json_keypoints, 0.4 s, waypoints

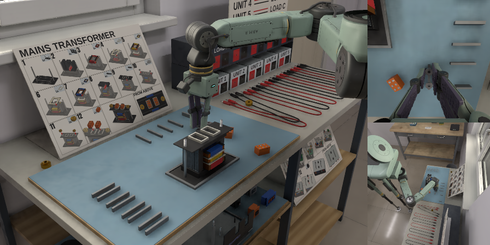R 636 -36 41, 0 0 -100, 99 -14 0, 15. Base. Camera 128 784 512, 51 -74 -44, -82 -57 0
{"arm": {"points": [636.0, -36.2, 160.7, 618.9, -33.8, 40.6, 653.7, -38.6, 40.7]}, "base": [0.0, 0.0, 0.000]}

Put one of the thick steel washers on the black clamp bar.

{"arm": {"points": [629.8, -31.6, 212.2, 620.2, -32.2, 92.2, 640.1, -31.4, 92.3]}, "base": [0.1, 0.0, 0.000]}
